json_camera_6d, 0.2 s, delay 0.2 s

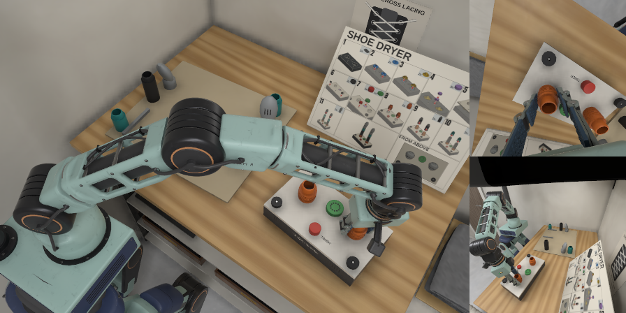R 283 163 935, 2 40 92, -100 4 1, 46. Base. Camera 1746, -4 -59 -81
{"arm": {"position": [0.283, 0.163, 0.935], "rotation": [0.037, 0.917, -0.396, -0.999, 0.043, 0.007], "gripper": 0.046}, "base": [0.000, 0.000, 0.000]}

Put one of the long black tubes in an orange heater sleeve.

{"arm": {"position": [0.283, 0.161, 0.934], "rotation": [0.037, 0.917, -0.396, -0.999, 0.044, 0.009], "gripper": 0.053}, "base": [0.000, 0.000, 0.000]}
